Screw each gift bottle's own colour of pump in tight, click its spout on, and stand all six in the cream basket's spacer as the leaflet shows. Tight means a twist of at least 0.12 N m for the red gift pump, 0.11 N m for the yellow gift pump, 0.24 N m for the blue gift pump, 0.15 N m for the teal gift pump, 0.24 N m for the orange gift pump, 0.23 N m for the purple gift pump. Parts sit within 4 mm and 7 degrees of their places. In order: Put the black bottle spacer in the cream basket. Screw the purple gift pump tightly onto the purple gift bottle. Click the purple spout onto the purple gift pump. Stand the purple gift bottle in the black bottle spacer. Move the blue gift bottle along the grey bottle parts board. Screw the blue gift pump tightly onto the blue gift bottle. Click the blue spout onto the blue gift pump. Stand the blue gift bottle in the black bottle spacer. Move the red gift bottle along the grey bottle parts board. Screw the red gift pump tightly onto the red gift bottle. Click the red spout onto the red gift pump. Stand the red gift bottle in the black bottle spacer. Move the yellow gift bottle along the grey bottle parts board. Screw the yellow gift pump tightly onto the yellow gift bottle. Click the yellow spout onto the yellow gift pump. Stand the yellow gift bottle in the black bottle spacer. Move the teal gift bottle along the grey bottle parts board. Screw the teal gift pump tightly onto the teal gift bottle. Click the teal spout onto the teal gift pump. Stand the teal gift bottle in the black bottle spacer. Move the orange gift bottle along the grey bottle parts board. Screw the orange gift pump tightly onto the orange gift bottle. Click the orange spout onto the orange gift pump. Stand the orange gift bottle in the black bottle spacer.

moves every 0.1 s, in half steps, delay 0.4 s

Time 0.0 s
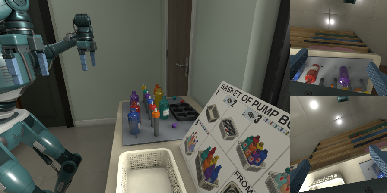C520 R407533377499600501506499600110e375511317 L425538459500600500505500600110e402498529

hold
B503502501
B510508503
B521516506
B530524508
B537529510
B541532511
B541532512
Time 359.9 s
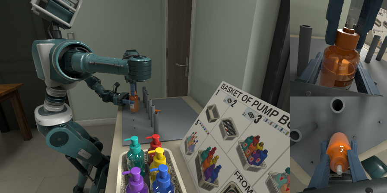C520 R477582474501600499474499403031e490532401 L481591473590500456456499410053e394586561

R501500502500504500514
R501500502500504500509
hold
hold
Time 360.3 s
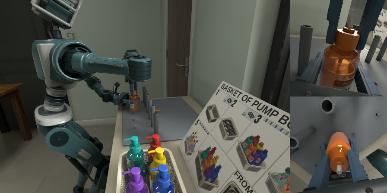C520 R477582475500600499462499408031e490532401 L481591473590500456456499410053e394586561

hold
hold
hold
hold
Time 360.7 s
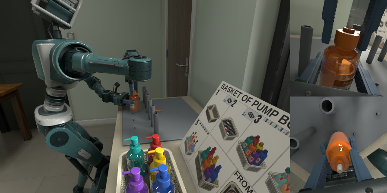C520 R477583475500600499461499408040e490532401 L482591473591500458458500409053e394586560

R499492498500494500500
R499482498500488500500
R500470500500482500500
R501464502500478500500
R503458501500472500500
R504458500501466502500
R508472498501464502500e499484494
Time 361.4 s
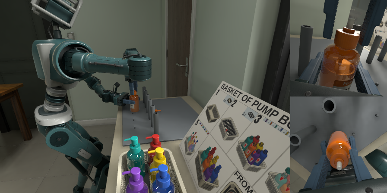C520 R477580475500600499466499406040e490531401 L481591473591500458458500409053e394586560

R512488497503462501500
R513496496503462501500
R515500495501464502500
R515500495501464502500
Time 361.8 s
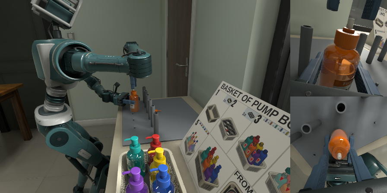C520 R478571475500600499487499401040e491528402 L482591473591500458458500409053e394586560

R513498496502462504500
R513498496502462504500
R515498495501462502500
R515498495503464501500
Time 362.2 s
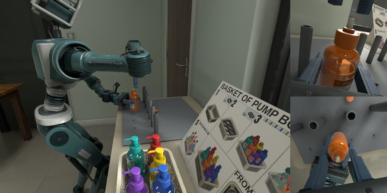C520 R481571474499600500515501401040e490527400 L482591473591500458458500409053e394586560

R516498497503464501500
R516500497501462502500
R513500496501462502500
R513500496502464504500
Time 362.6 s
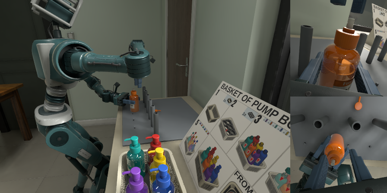C520 R484570472497600501542502409040e489528398 L482591473591500458458500409053e394586560

R514500497502464504500
R516500497501462502500
R516498497503462501500
R515496495503462501500
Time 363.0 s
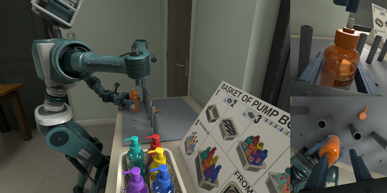C520 R487570472495600501565504424040e489528397 L481591473591500458458500409053e394586560

R515498495501464502500
R513498496501462502500
R513498496502462504500e501494502
R515500495504464503500
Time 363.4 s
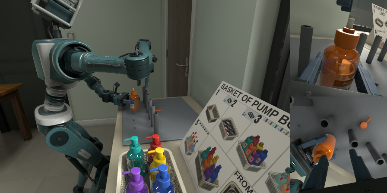C520 R491570471493600501583507445040e488529397 L481591473591500458458500409053e394586560

R516500497504464503500
R516504497505464502500
R516506497505464502500
R518506496505462502500
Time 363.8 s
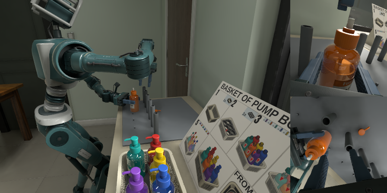C520 R494569470490600500595509470040e488529397 L481591473591500458458500409053e394586560

R517504498506462504500
R515504499506464504500
R514504497508464503500
R516504497507464501500
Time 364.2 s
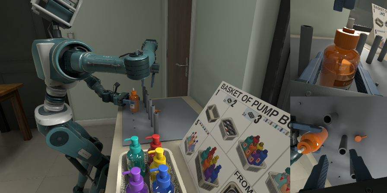C520 R497570469489599501599511497040e488529397 L481591473591500458458500409053e393585560

R518504496505464502500
R518504496505464502500
R515506495506462504500
R515506495506464504500
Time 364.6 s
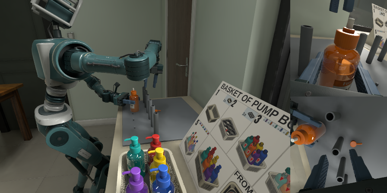C520 R501571468486599503596513525040e488530397 L481591473591500458458500409053e393585560

R516504497506462504500
R516504497505462502500
R516506497505462502500
R516506497506464504500
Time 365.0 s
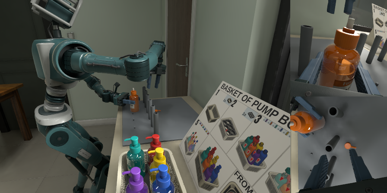C520 R504572467483599503585513551040e488530397 L481591473591500458458500409053e393585560

R516504497506464504500
R515504495507464501500e502496504
R517504494507464501500
R518504496506464504500
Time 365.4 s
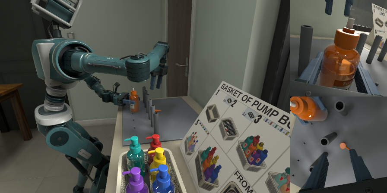C520 R508573467481598502567512573040e489531398 L481591473591500458458500409053e393585560

R518506496506464504500
R518504496505464502500
R515506495505464502500
R512512497506462504500
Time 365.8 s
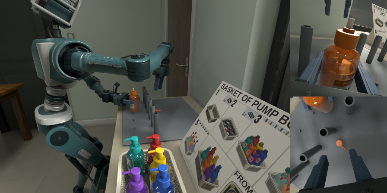C520 R512574466478598501545509589040e489531399 L481591473591500458458500409053e393585560

R508524498506464504500
R496546497508466503500
R487564497508470503500
R483568497505478502500
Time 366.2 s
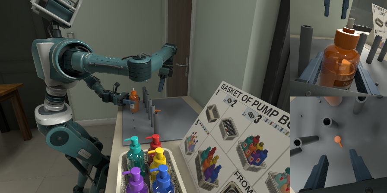C520 R515575465476597499520505598040e490532401 L481591473591500458458500409053e393585560

R483564497503486501500
R486554498
R487544497
R488532499
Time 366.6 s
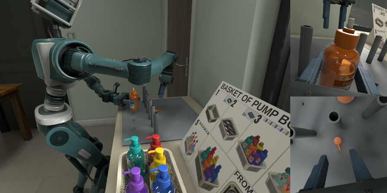C520 R514586464474597499496500600040e490535401 L481591473591500458458500409053e393585560

R493524499
hold
R500504500
hold
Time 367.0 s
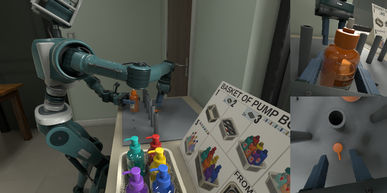C520 R511596464474596498492500600040e488539400 L481591473591500458458500409053e393585560

hold
R500502500
R498508501
R496514500500502500500
R494516501500504500500
R495518498
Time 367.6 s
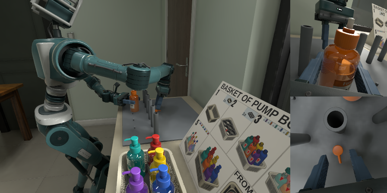C520 R510599464474596498492500600040e488540399 L481591473591500458458500409053e393585560

R495522498500502500500
R495520498
R497518499
R497516499
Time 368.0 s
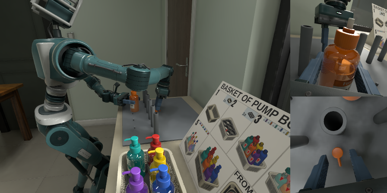C520 R509601464474597499493500600040e488540399 L481591473591500458458500409053e393585560

R496514500
R496510500
R498506501
hold
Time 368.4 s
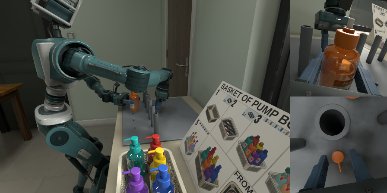C520 R508606464474596499494500600040e487542399 L481591473591500458458500409053e393585560

hold
R500502500
R499502498500500500460
hold
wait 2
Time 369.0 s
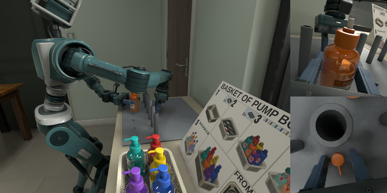C520 R508608464474597499494500600040e487542399 L481591473591500458458500409053e393585560

hold
hold
hold
hold
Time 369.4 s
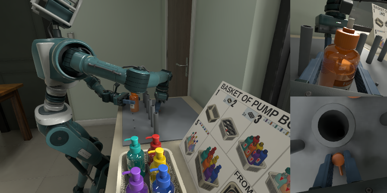C520 R508608464474597499494499600019e487542398 L481591473591500458458500409053e393585560

R503492501e504490500
R507478501
R513456503500502500500
R513440503500504500500
R513426503500512500500
R511416504501520502500
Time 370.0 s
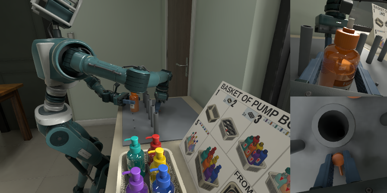C520 R508607464474597499494500600019e487541398 L481591473591500458458500409053e394586560

R508408503501528502500
R505408502498532501500
R499428503498534501500
R494452505500536500500
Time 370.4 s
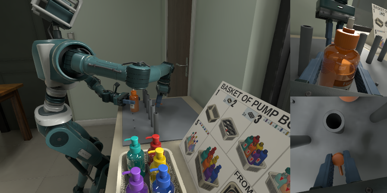C520 R510595464474597500498499600019e488538398 L481591473591500458458500409053e394586560

R487474506500538500500
R486484507500538500500
R484490508500536500500
R484492508501536502500
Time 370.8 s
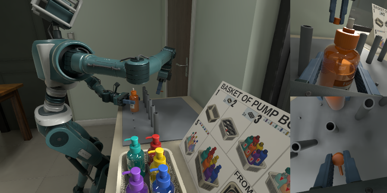C520 R511579465474596505518499598019e488533397 L481591473591500458458500409053e394586560

R486492507501536502500
R486490507500536500500
R486490507500536500500
R486490507500536500500
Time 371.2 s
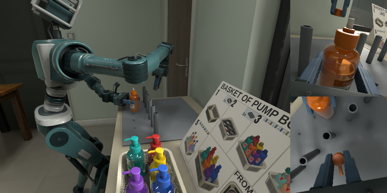C520 R508573466477597513547500588019e486532394 L481591473591500458458500409053e394586560

R486490507500536500500
R486488507500538500500e490488485
R486490507500538500500
R486490507500536500500
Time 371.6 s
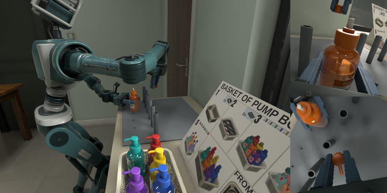C520 R505571467481596518569500573019e484531391 L481591473591500458458500409053e394586560

R487490506500536500500
R487488506500536500500
R487490504500536500500
R485490505500536500500
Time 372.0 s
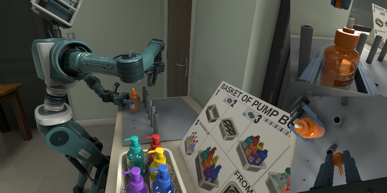C520 R502568469487596523586500551019e483529388 L482591473591500458458500409053e393585560

R485492505500536500500
R483496506500536500500
R482498504500536500500
R482500504500538500500
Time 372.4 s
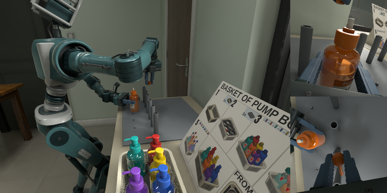C520 R499566470494597525597500526019e482528386 L482591473591500458458500409053e393585560

R482500504500538500500
R479498503500536500500
R479498503500536500500
R480500505500536500500
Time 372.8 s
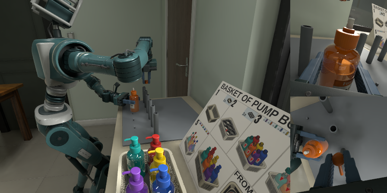C520 R496565471501597526600499499019e481528385 L482591473591500458458500409053e393585560

R480502505501536502500
R482500504501536502500
R482500504500538500500
R482500504500536500500e512494514
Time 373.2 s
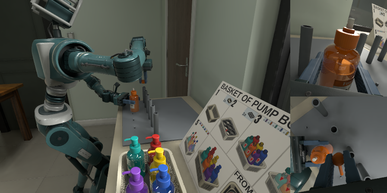C520 R492565472508596525596499472019e481528386 L482591473591500458458500409053e393585560

R479500503500536500500
R479498502500536500500
R481500503500536500500
R481500503500534500500
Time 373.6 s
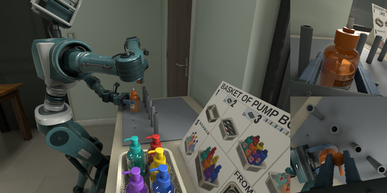C520 R488565473514596522585500447019e483528388 L482591473591500458458500409053e393585560

R483504502498530501500
R486508503498526501500
R484518503500520500500
R484526503500516500500
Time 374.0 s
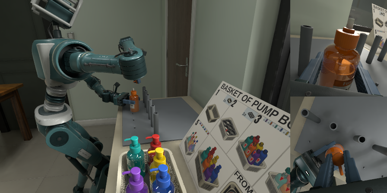C520 R484565474519596518570500429019e485527392 L481591473591500458458500409053e394586560

R486524503500512500500
R490518503500508500500
R495510503500504500500
R498504501
